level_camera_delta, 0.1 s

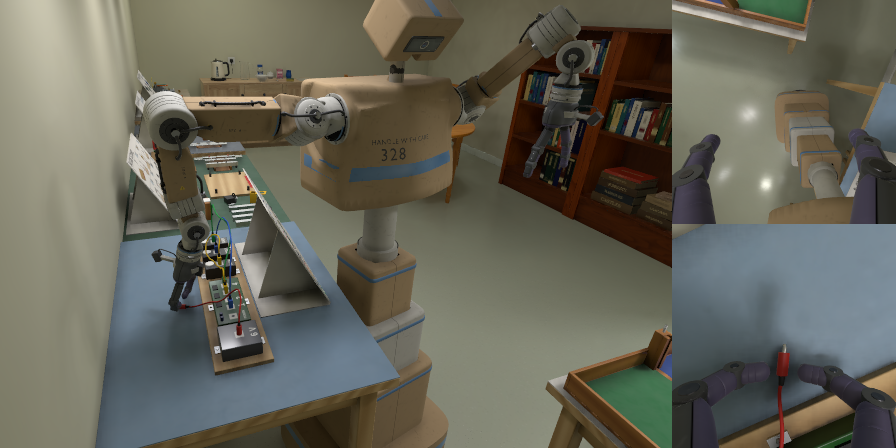R -375 685 937, -24 97 2, 9 0 100, 24, tips 0 -21 130, 0 20 130. L 498 288 963, 0 100 0, -82 0 -58, 126, tips 0 75 146, 0 -74 147. Base. Camera 705, 2 43 90, 100 -4 0

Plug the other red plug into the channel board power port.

R499511500500505500500t500500499i500500500 L500500500500500500500 B500500500
